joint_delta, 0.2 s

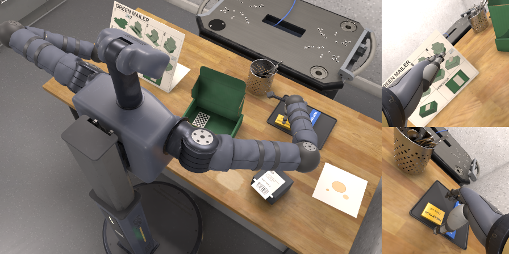R joints 72 54 -94 82 58 -38 38, 634 -322 837, 0 0 -100, 99 12 0, 90, tips 15 -5 124, 21 99 125, 4 99 125, -12 99 122, -27 97 106. L joints 37 101 -74 134 5 -21 80, 402 343 918, 25 -7 -97, -93 26 -26, 29, tips 55 -104 74, 27 -144 97, 4 -153 102, -18 -145 98, -40 -123 86. Torso joints 709. Base. Camera -338 -490 2063, 45 32 -83, 59 -81 0

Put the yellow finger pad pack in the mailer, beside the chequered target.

R493496500493495506503496t500505500i500495500m500495500r500496500l500498501 L500500500500500500500499t500500500i500500500m500500501r500500499l500500500 B500500500
